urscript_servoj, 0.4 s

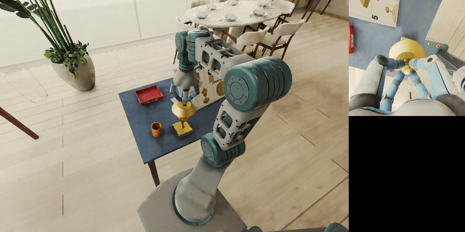R joints 67 -59 -9 110 0 78 -155, 404 -195 267, 0 0 -100, -84 55 0, 21, tips 0 -20 156, 20 0 157, 0 21 157, -20 0 156. Torso joints 556. Base. Camera 4 120 744, 54 -35 -77, -55 -84 0
servoj([1.1769, -1.0300, -0.1494, 1.9277, -0.0024, 1.3676, -2.7070])
rq_move(221)
set_thumb([0.000, -0.020, 0.156])
set_index([0.020, 0.000, 0.157])
set_middle([0.000, 0.021, 0.157])
set_ring([-0.020, 0.000, 0.156])
set_torso([0.556])
set_base([0.000, 0.000, 0.0000])

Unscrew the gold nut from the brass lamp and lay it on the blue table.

servoj([1.1808, -1.0319, -0.1478, 1.9235, -0.0170, 1.3678, -2.7483])
rq_move(245)
set_thumb([0.000, -0.014, 0.153])
set_index([0.010, 0.000, 0.152])
set_middle([0.000, 0.010, 0.152])
set_ring([-0.010, 0.000, 0.151])
set_base([0.000, 0.000, -0.0003])
